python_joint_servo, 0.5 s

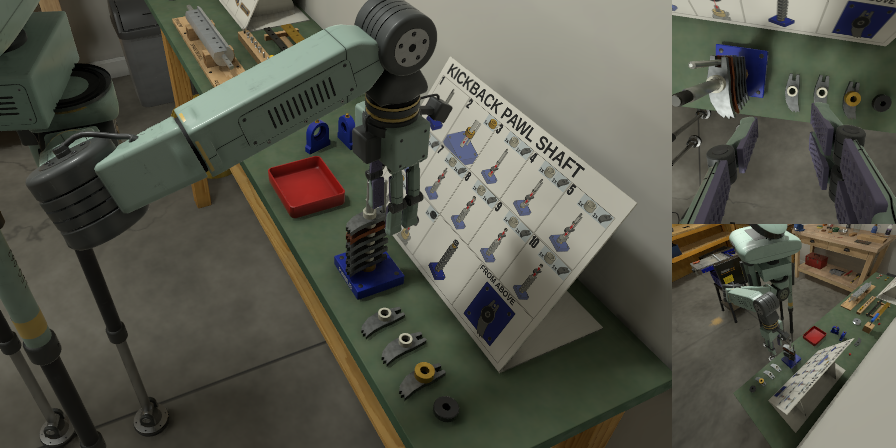R joints 77 113 -72 91 -66 104 -5, 672 -211 217, 3 2 -100, 45 -89 0, 44. Torso joints 619. Base. Camera 545 -843 761, 7 74 -67, 100 -9 0
arm.servo_j([1.336, 1.969, -1.253, 1.585, -1.145, 1.822, -0.094])
arm.gripper.move(0.044)
torso.move(0.619)
base.move(0.000, 0.000, 0.000)

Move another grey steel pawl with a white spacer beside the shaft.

arm.servo_j([1.290, 2.023, -1.200, 1.695, -1.055, 1.800, 0.092])
